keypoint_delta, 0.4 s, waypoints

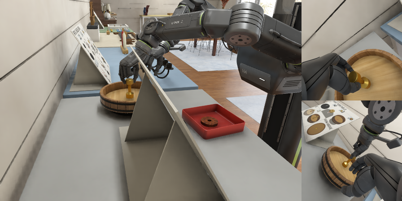R 7 258 869, -21 94 -27, -58 -34 -74, 40, tips 13 13 105, 18 65 105, 4 65 105, -10 65 102, -23 68 92. L -77 258 761, 0 100 0, 89 0 46, 14, tips 13 -20 104, 14 -57 105, 5 -37 59, -8 -34 52, -17 -33 47. Base. Camera 366, 0 41 91, 100 -1 0

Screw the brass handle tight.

R500500500502502503497498497t500500500i500500499m500500500r500500500l500500500 L500499500490499490512500511t500491498i500508498m500500495r500500497l500500498 B500500500
